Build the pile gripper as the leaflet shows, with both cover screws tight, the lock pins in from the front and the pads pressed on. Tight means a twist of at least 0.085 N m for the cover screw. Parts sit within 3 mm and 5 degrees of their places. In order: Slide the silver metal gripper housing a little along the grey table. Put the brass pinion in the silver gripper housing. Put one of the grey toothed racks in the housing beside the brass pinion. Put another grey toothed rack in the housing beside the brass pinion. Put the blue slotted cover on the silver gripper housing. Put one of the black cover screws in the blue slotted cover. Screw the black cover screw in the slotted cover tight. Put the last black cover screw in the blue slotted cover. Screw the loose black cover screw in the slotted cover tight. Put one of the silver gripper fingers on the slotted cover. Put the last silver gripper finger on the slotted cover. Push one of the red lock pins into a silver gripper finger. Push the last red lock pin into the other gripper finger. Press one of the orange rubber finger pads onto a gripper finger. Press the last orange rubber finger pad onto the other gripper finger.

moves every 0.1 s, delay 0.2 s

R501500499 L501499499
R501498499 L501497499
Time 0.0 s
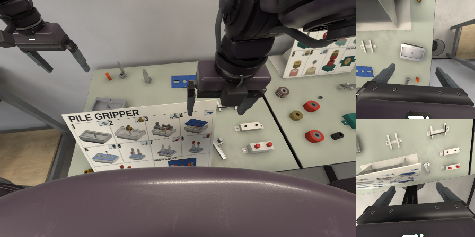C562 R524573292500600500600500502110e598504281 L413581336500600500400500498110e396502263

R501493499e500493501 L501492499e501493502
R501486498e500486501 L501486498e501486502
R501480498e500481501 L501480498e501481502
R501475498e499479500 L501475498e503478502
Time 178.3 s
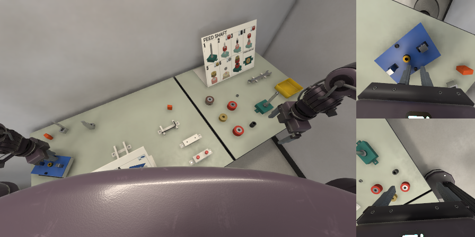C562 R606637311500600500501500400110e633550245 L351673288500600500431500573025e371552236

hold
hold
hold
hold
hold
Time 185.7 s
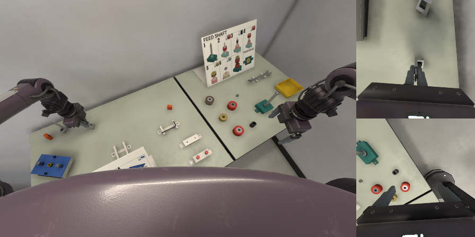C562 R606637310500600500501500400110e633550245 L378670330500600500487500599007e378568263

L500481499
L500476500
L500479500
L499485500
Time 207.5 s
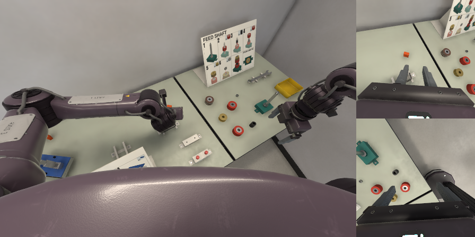C562 R606638310500600500501500400110e632550244 L501644340512573568599494489037e415577299

L506500501
L501499499
hold
hold
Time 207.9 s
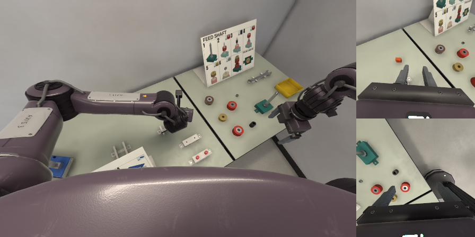C562 R605638310500600500501500400110e632550244 L506644341512571570599500483037e420576301

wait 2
L498499499
hold
L498500498
hold
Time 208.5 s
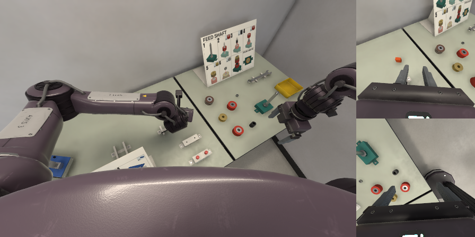C562 R605638310500600500501500400110e632550244 L506644341512571570599500483037e420576301

L499499499
hold
B497500499
B487499495
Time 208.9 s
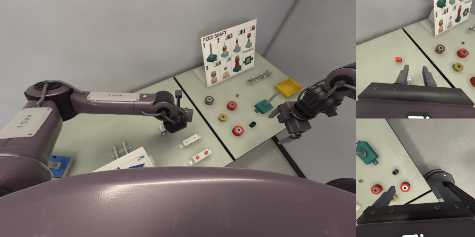C562 R606638310500600500501500400110e632550244 L506644341512571570599500483037e420576301

B474499491
L500497494501501500500 B461499487
B451499483
B443499480
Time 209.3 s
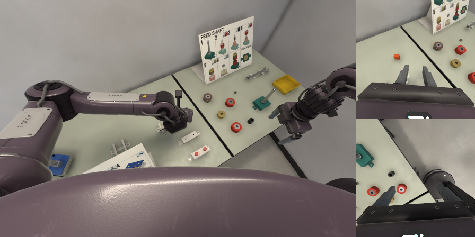C562 R606638309500600499501499400110e632551241 L506645339513571569598500482037e420576298

B439499478
B439499478
B443500479
B448500481
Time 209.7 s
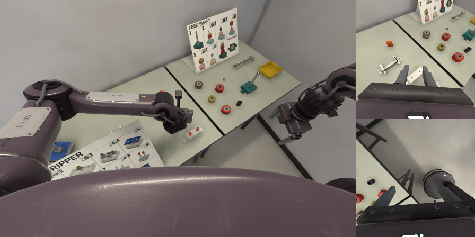C562 R605637311500600500501500400110e632551245 L506644341513570570598500482037e419576302

B457499485
B468499489
B480499493
hold
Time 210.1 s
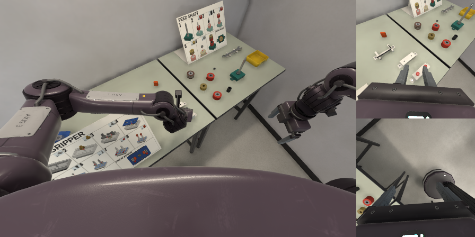C562 R605637312500600500501500400110e632550247 L506644342512570570598500482037e419575303

hold
hold
hold
hold
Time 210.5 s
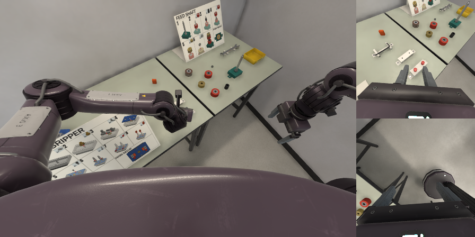C562 R605638311500600500501500400110e632550245 L506645341513571569598500482037e420575301

hold
hold
hold
hold
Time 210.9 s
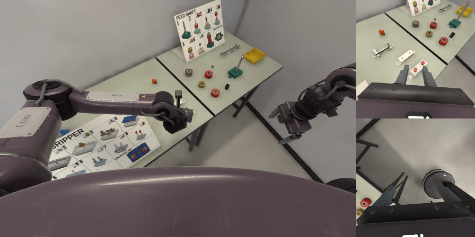C562 R606637311500600500501500400110e632551245 L506644341513570570598500482037e420576302

hold
L500510498
L500522497
L500532497
